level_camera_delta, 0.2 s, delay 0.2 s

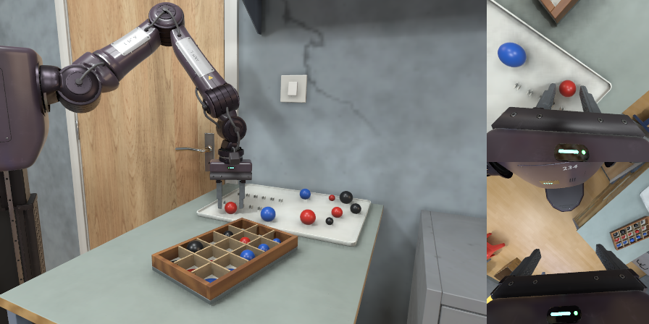R -493 -134 546, 0 100 0, 90 0 44, 110. L -33 304 881, -1 100 0, -100 -1 -4, 47. Base. Camera 336, 0 21 98, 100 -1 0

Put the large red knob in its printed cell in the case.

R500500500500500500500 L500500499500500500460 B500500500
